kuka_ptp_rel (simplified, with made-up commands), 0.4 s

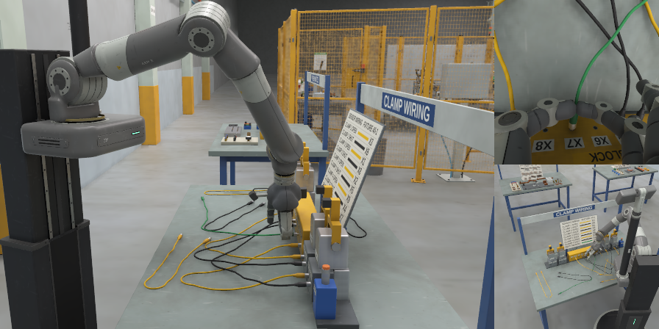R joints 0 67 33 96 -52 32 -69, 541 286 900, -5 18 -98, -43 88 19, 0, tips 0 -13 159, 30 94 176, 0 8 161, -30 94 176. Torso joints 970. Base. Camera 933 -948 1409, -37 90 -22, 92 38 0

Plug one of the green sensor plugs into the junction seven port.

PTP_REL {A1 0.03, A2 0.66, A3 0.43, A4 -1.70, A5 0.19, A6 1.35, A7 -1.37}
